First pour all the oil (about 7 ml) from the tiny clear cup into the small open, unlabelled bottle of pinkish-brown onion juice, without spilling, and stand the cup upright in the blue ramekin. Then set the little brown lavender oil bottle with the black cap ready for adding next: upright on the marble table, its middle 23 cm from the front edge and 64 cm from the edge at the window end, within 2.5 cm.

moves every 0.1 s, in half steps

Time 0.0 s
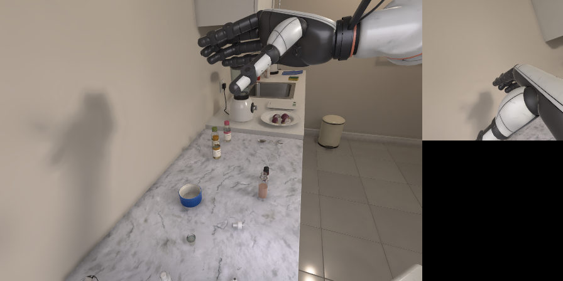C528 R504513354409538483470468590136t521485675i530648677m506649678r482650673l460647646e657532284

R503498500
Ri499500500m500498500
Ri497500500m500473498r500485502l500497502
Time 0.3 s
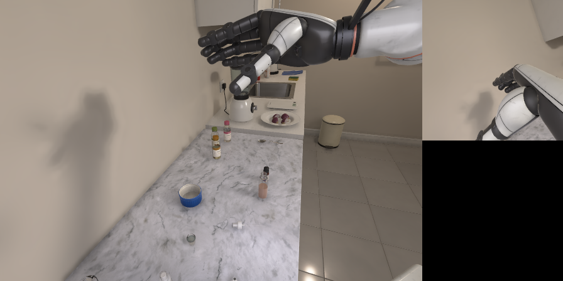C528 R504513354409538483470468590136t521485675i530648677m506649678r482650673l460647646e657532284

R501500502i494500500m501437479r501441491l502469509
Ri493500499m502424446r502417458l509424494
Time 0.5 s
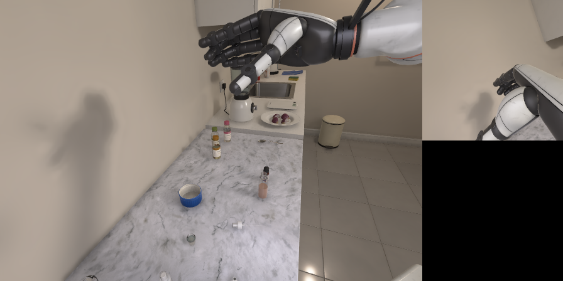C528 R504513354409538483470468590133t521485675i528648677m506629677r482638674l460644648e657532284

Rm503448440r503433425l510416454
Rm502480460r502472437l506449436
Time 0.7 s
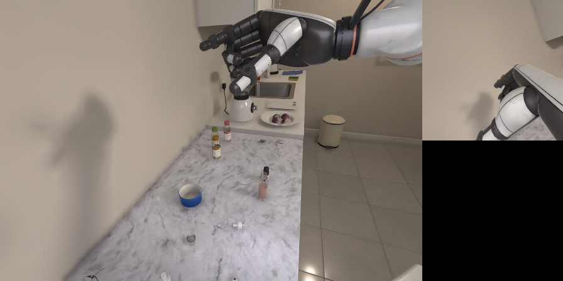C528 R504513354409538483470468590099t521484675i522644678m508566626r484561627l468567635e657532284

Rr501496469l501488453
Rm500499492r501500493l500502480
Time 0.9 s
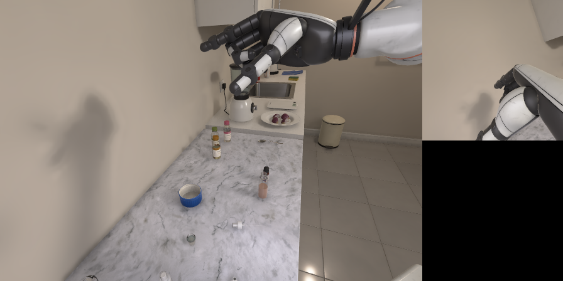C528 R504513354409538483470468590097t521484675i522643678m509562612r485557597l469554592e657532284

Ri500501500m500500493r500500497l501501493
R500506500t500506501i500496500r500500498l501501496
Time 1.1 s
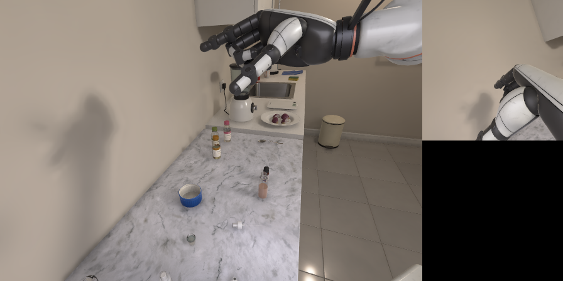C528 R504513354409538483470468590097t521484675i522643678m509562607r486557595l469555587e657532284

R502516499499502498500t500511501i500490500
R502532499496506495500t500514501i500488500
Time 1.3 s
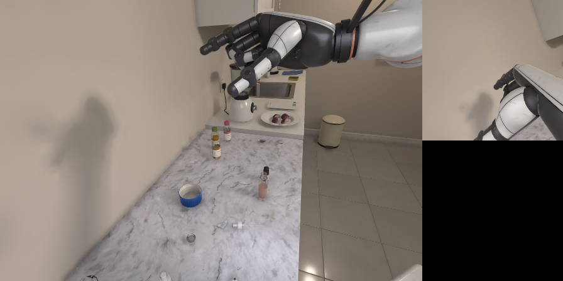C528 R504514354409539483470468590091t522488676i522640678m509562605r486557594l470555585e657532284

R499550498495508491500t500513500i500489500
R496564498494510489500t500512500i500488500
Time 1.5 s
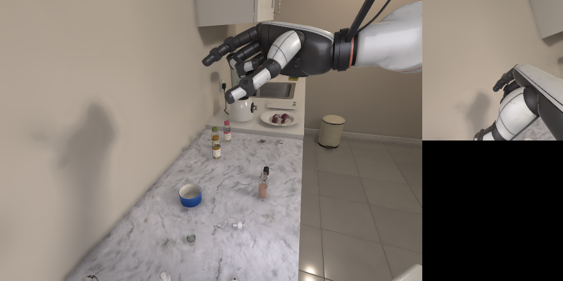C528 R504519354410540485472470591077t522498677i522631678m509562605r486557594l470556585e659533285

R496570498493510488500t500512500i500488500
R497574497494510487500t500512500i500489500
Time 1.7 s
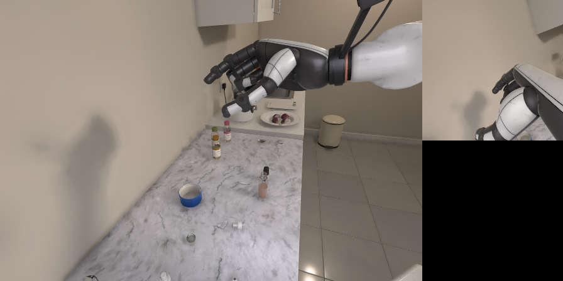C528 R503529354411545488474475593063t522508677i522621678m509562605r486557594l470556585e660533286

R497578497494512487500t500511500i500488500
R496584495491514486500t500510500i500488500
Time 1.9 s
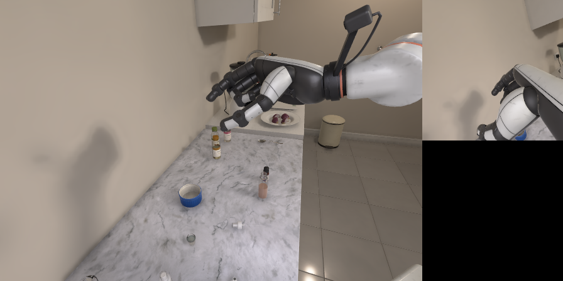C528 R503538353413549491477478595051t522515677i522614678m509562605r486557594l470556585e661533288

R495594497492514484500t500510500i500488500
R493598498492514484500t500510500i500490500
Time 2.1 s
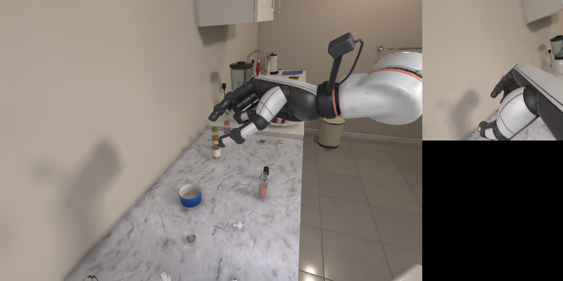C528 R502548353416553494481482597041t522521677i522606678m509562605r486557594l470556585e661533290

R493602498490514482500t499510500i499495500
R493604495490516482500t500499500
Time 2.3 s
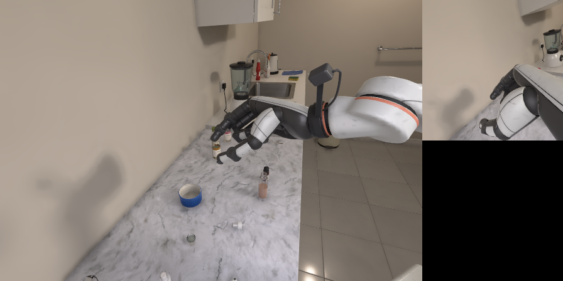C528 R502560353419558496486487598032t521528677i522601678m509562605r486557594l470556585e659532293

R493602495490516482500t500506499i500490498m500500499r500501498l500500499
R493602495490514482500t500502500i500498500m500500501r500501500l501500500
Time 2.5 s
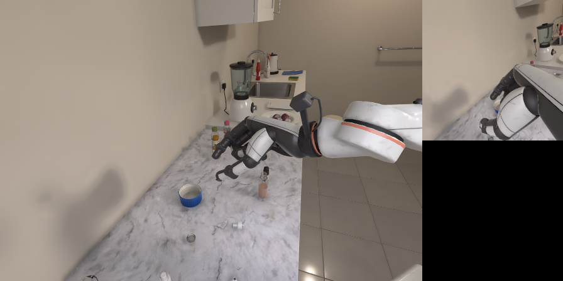C528 R501572352423563499492491599031t521528676i521599678m509561605r486557593l470556584e656530295

R495602497490514482500t500505500r500500501
R495594497492514484500i500499500m500501501r500500501
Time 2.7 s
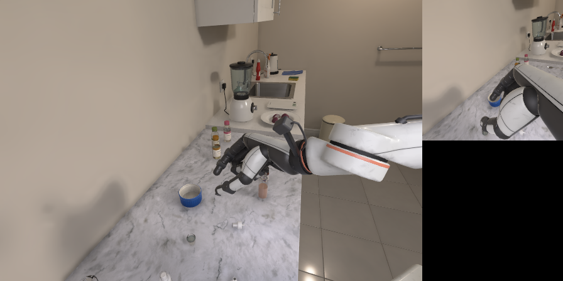C528 R501583352427568501497495600027t521531676i522598678m509561605r486557594l470556584e652529298

R495584497493512485500t501511498i501489497m500500497r500500497l500500497
R496564498494508489500t500502500i500501500m500501500r500500501l499500500
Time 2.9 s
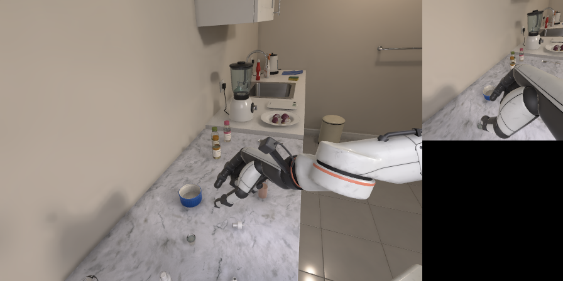C528 R500591352430571502500497600025t521533676i522597678m509562605r486557594l470556584e646527299

R500540500496506493500i499505501m500500501r500500501l500500501
R503518500
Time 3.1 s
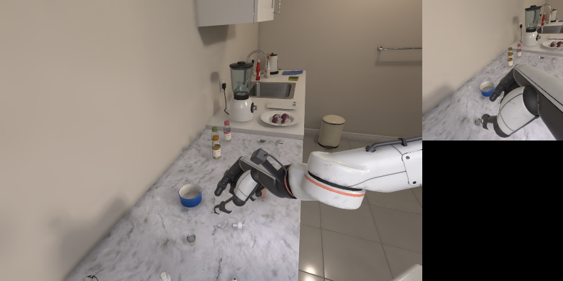C528 R500598352433574503504499600023t522536676i522597678m509562605r486557594l469555584e643527300

R503504500499500498500
Rt500499500
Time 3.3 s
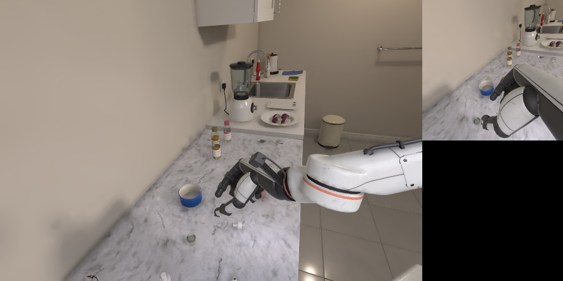C528 R500599352433574503504500600024t521535676i522599678m509562605r486557594l470556585e643527300

hold
hold
hold
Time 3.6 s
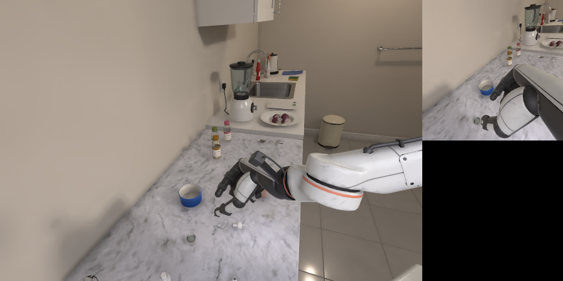C528 R500599352433574502504500600025t521534676i522599678m509562605r486557594l470556585e643527300

hold
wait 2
R495506504500498497500
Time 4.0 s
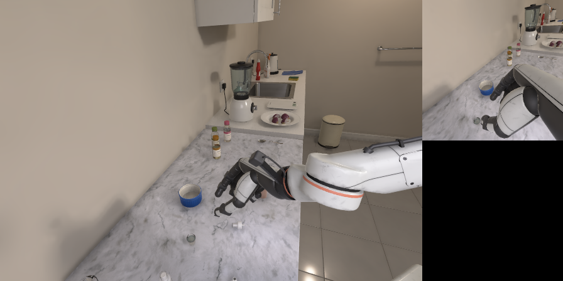C528 R500599352433575502504500600025t521534676i522599678m509562605r486557594l470556585e643527300

R485516507501496492500
R469532513500492482500
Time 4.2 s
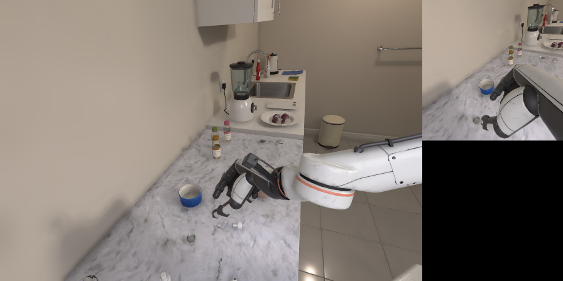C528 R498601352436576502502500600025t521534676i522599678m509562605r486557594l470556585e640526300

R454546520502488475500
R445554522504486471500
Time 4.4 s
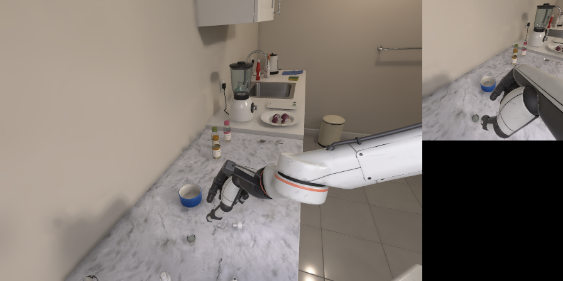C528 R492608355446584499496499600025t521534676i522599678m509562605r486557594l470556585e631525302

R443560522503486469500
R446568519501486470500
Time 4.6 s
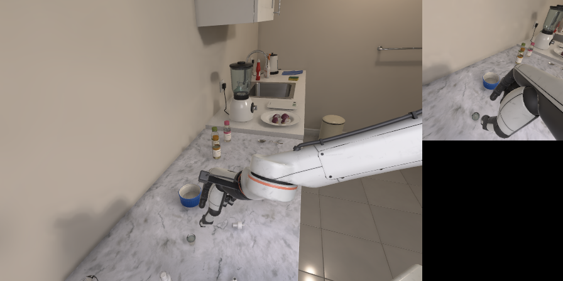C528 R486615357457590496490500600025t521534676i522599678m509562605r486557594l470556585e619526305

R450574515504488473500
R461574509503490479500
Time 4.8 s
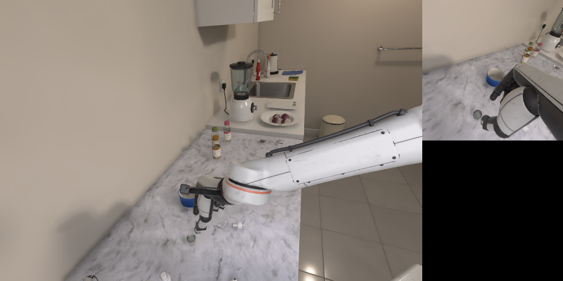C528 R482622358465594496487500599025t521534676i522599678m509562605r486557594l470556585e608528307

R473566505503492487500
R486548501502496493500
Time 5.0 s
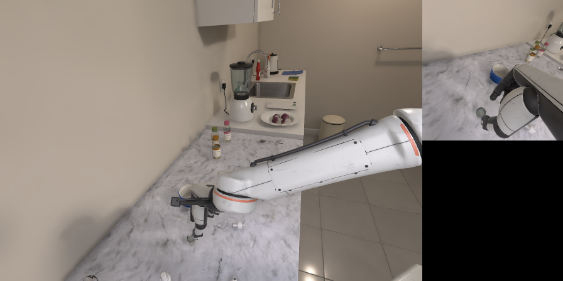C528 R479631359472596495483500599025t521534676i522599678m509562606r486557594l470556585e601530309

R493528498500498497500
R499510498
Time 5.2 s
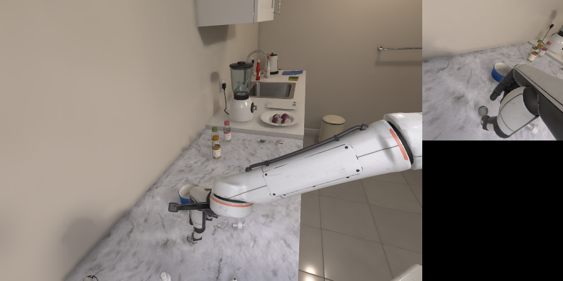C528 R478634359473596495483501598025t521534676i522599678m509562605r486557594l470556585e598531310

R502502499501500502500
hold
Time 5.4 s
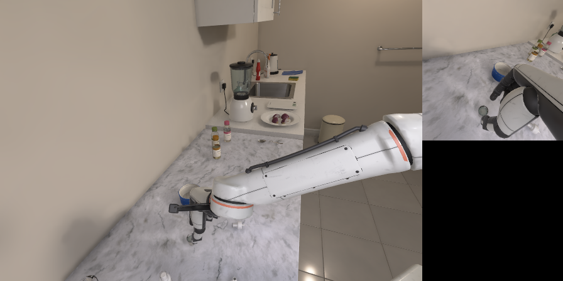C528 R478634359473596495483500598025t521534676i522599678m509562605r486557594l470556585e598531310

hold
R499506498
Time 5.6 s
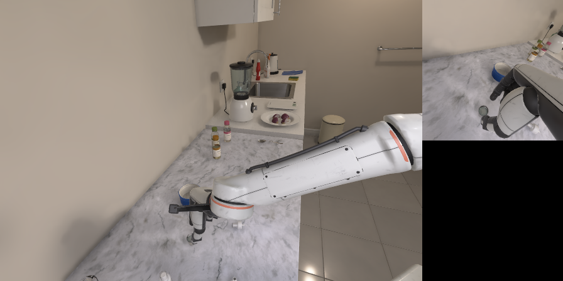C528 R478634359473596495483500598025t521534676i522599678m509562605r486557594l470556585e598531309

R496514495
R495520497
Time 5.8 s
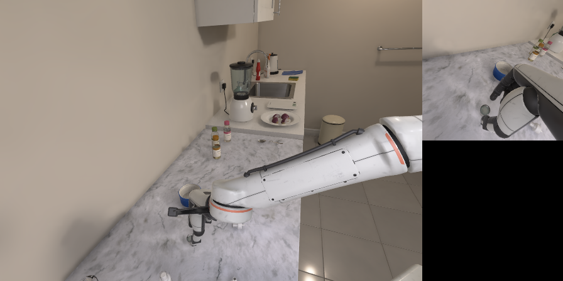C528 R477636358473596495483500598025t521534676i522599678m509562605r486557594l470556585e597531310

R495524497
R496522498
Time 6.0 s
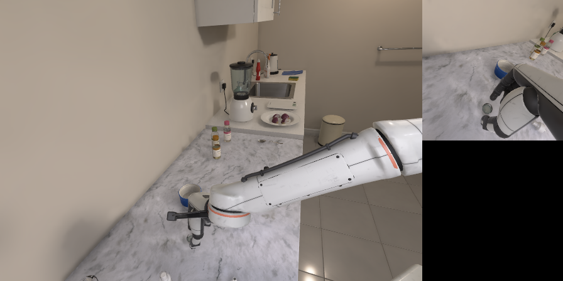C528 R477638358473596495483500598025t521534676i522599678m509562605r486557594l470556585e595532310

R496516498
R499508498
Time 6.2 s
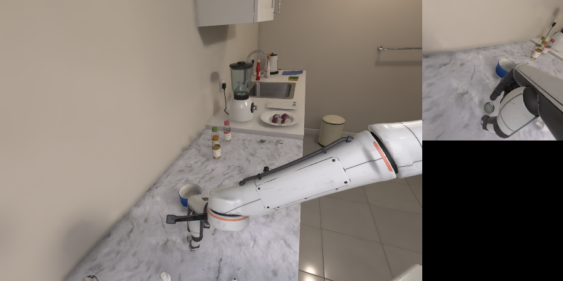C528 R476641358473596495483500598025t521534676i522599678m509562605r486557594l470556585e594533310

hold
hold
Rt500502500i500497500
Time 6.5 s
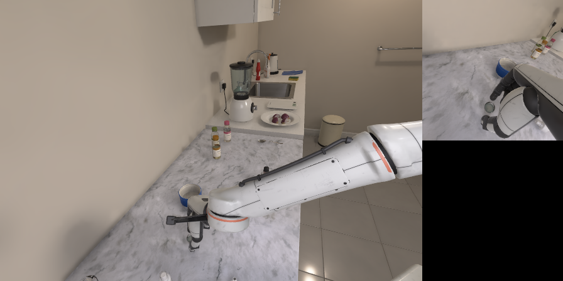C528 R476641358473596495483500598025t521534676i522599678m509562605r486557594l470556585e593533310

Rt500505500i500495500
Ri500495500
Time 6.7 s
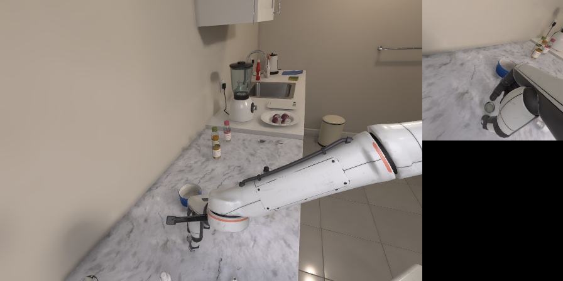C528 R476641358473596495483500598022t521536676i522596678m509562605r486557594l470556585e593533310

Rt500504500i500495500
Rt500503500i500495500
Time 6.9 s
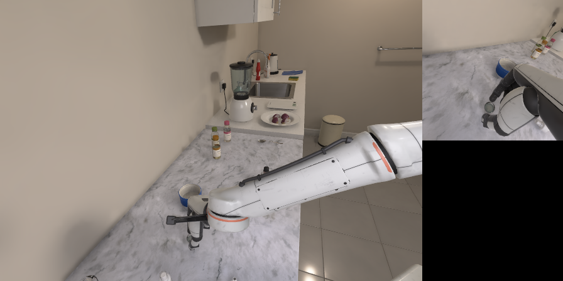C528 R476641358473596495483500598017t522539676i522593678m509562605r486557594l470556585e593533310

R503498500t500503500i500494500
Rt500503500i500494500
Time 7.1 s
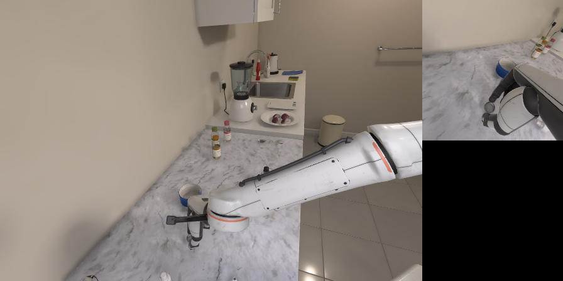C528 R476641358473596495483500598014t522541676i522590678m509562605r486557594l470556585e593533310

Rt499504500i500494500
Rt500501500i500497499
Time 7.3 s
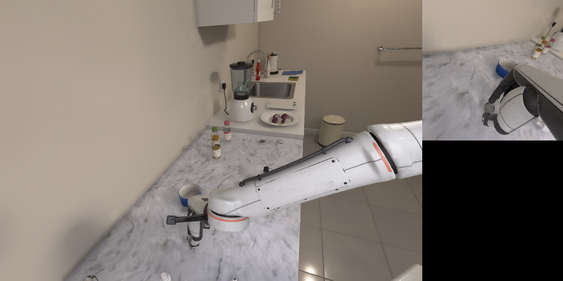C528 R476641358473596495483500598012t521541677i522588679m509562605r486557594l470556585e593533310

Rt500505499i501494498m500500498r500500498l500500498
Rt501509498i501491497m500499495r500500496l501500496
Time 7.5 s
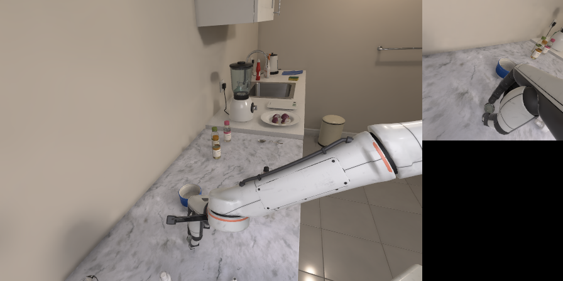C528 R476641358473596495483500598012t521541677i522587678m509562605r486557593l470556584e593533310

Rt501510497r500500496l501501496
Rt501512497i501490497m500500495r500500496l501501496
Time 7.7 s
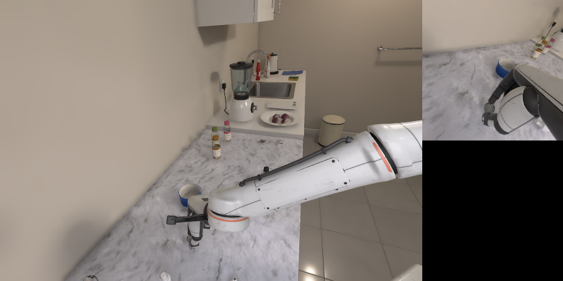C528 R476641358473596495483500598011t521542677i522586678m509561601r486557590l470556581e593533310

Rm500500495r500500496l501501496
Rr500501496
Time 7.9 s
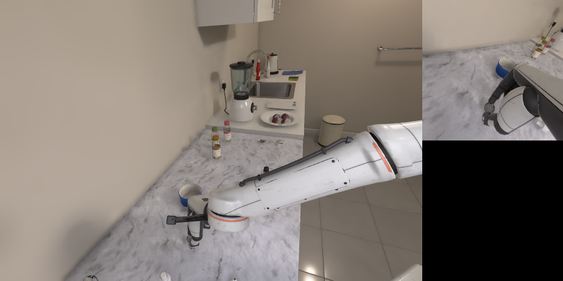C528 R476641358473596495483500598011t522542676i522586678m509562599r486557588l470557579e593533310

Rt501510498m500500496r500501496l500501497
Rm500500496r500501496l500501497
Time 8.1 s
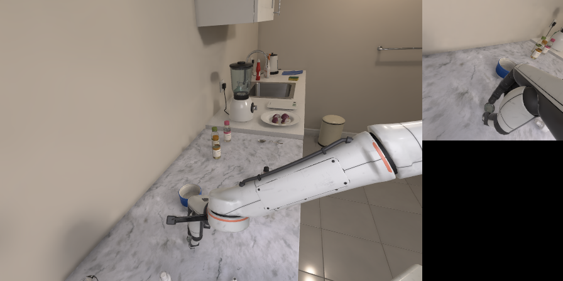C528 R476641358473596495483500598011t522542676i522586678m509562596r486558585l470557577e593533310

hold
Rt501511497m500500496r499501497l500501497
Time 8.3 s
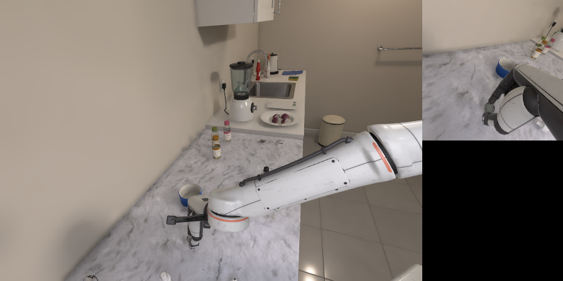C528 R476641358473596495483500598011t522542677i522586678m509562594r486558583l470558575e593533310

R503496500
R503490500m500501497r499502498l500501498
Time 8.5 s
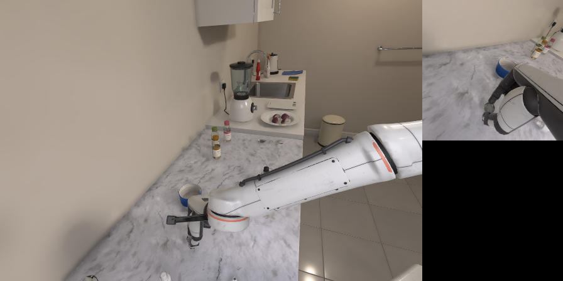C528 R476641358473596495483500598011t522542676i522586678m509562592r486558582l469559574e593533310

R503480500
R505464503500500497500t501510498m500502498r500502498
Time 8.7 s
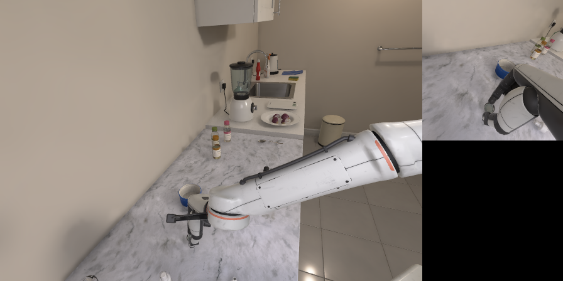C528 R476639358473596495483500599011t522542676i522586678m510563590r485560580l469559572e594533310

R515452509502500496500
R535452523501500494500
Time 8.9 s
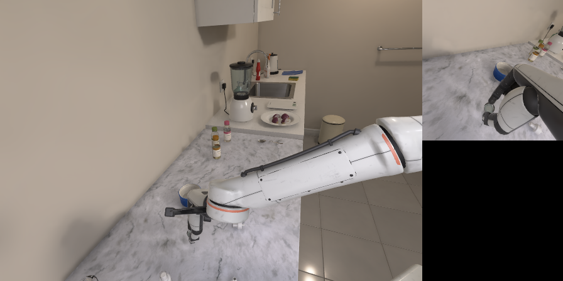C528 R477634359474596496483500599012t522542677i522586678m510564589r486561580l469559572e597532310

R553458536501502494500
R563464544501502494500
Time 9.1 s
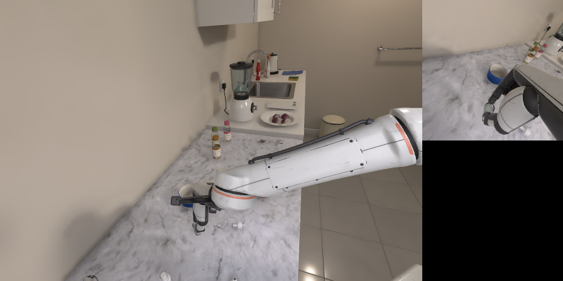C528 R483629363476597496483500599012t522542677i522586678m510564589r486561579l469559572e601530310

R565468545501504494500
R567470546501504494500
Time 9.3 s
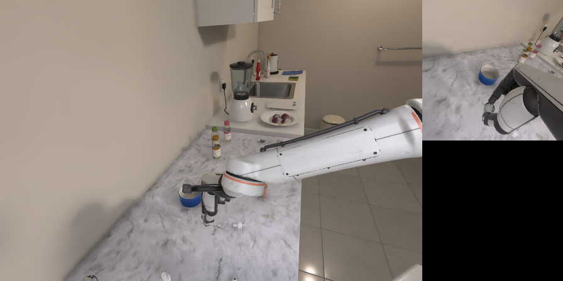C528 R490626368478597496485500599012t522542677i522586678m510564589r486561579l469559572e607528309

R569470546502502493500
R571470548502502493500
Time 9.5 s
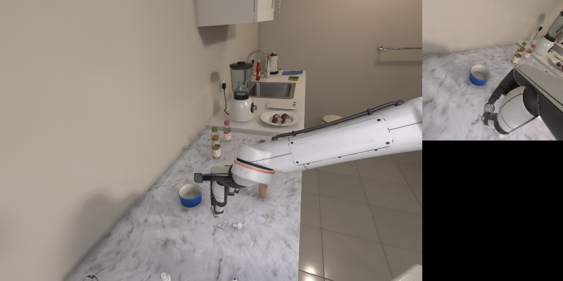C528 R498623373480598497485500599012t522542677i522586678m510564589r486561579l469559572e612527309

R567470546501504494500
R567472546501504492500
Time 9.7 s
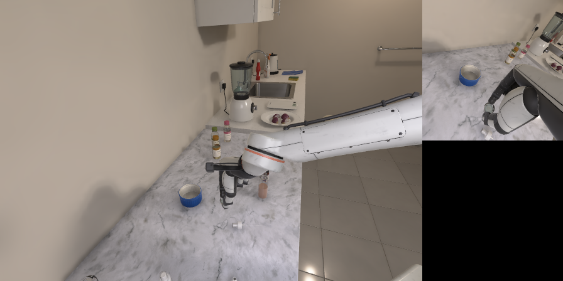C528 R505620378481598497486500599012t522542677i522586678m510564589r486561579l469559572e616526308

R568470548501504492500
R568470548502504493500
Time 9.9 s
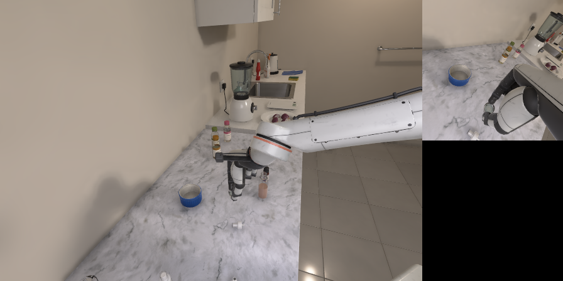C528 R513617383484599497488501599012t522542677i522586678m510564589r486561579l469559572e620526307

R567470546502504493500
R567472546502504493500
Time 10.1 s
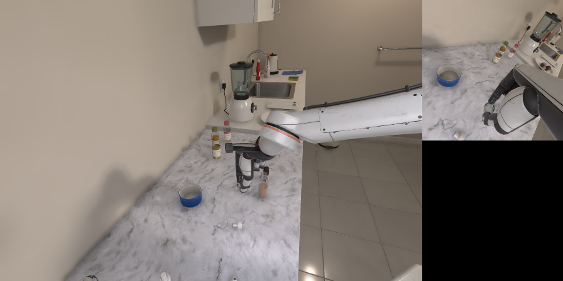C528 R520614388486599498489500599012t522542677i522586678m510564589r486561579l469559572e624526305

R567472546502504493500
R563478541502504493500
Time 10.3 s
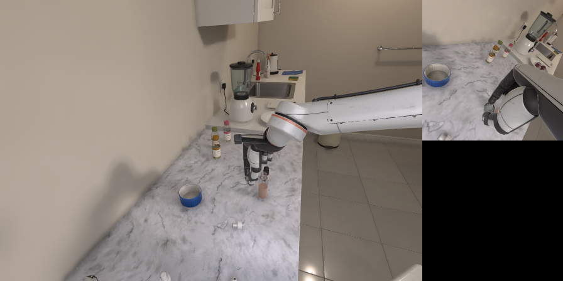C528 R527611393488599499490500600012t522542677i522586678m510564589r486561579l469559572e626525304

R557484538501506494500
R552494535501508494500
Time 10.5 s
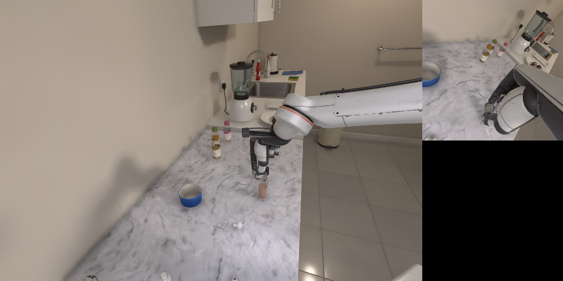C528 R532610396490599499491500600012t522542677i522586678m510564589r486561579l469559572e628525303

R548498533502508493500
R543502530502508493500
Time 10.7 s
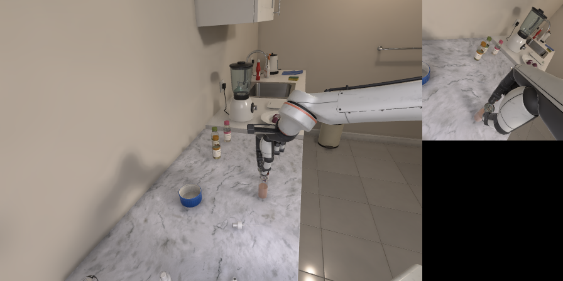C528 R538609400491600499494501600012t522542677i522586678m510564589r486561579l469559572e628525303

R541504528502508496500
R531504521500506497500
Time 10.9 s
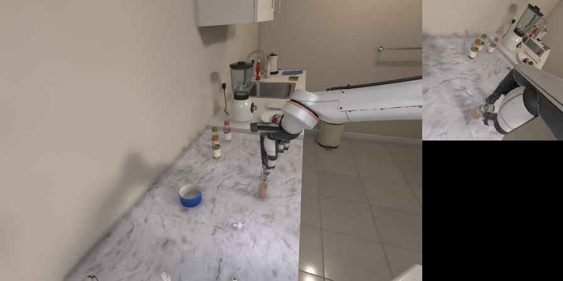C528 R544610404493600500498500600012t522542677i522586678m510564589r486561579l469559572e628525303

R519500513500504497500
R509498505
